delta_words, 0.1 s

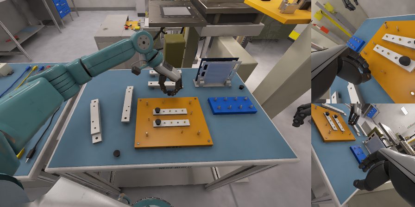R 413 306 167, -1 100 3, -45 -3 89, 35, tips 15 22 124, 24 72 126, 6 72 125. L 59 383 389, 3 100 1, -98 3 19, 15, tips 15 -31 124, 24 -61 125, 7 -62 126. Base. Head 18 50. Camera 445, 0 77 64, 100 0 0

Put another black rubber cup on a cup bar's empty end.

R right 0 open 1t500499500i500500500m500500500 L right 29 up 8 near 49 ccw 1 tipright 1 close 15t500495499i500502500m500502499 B500500500
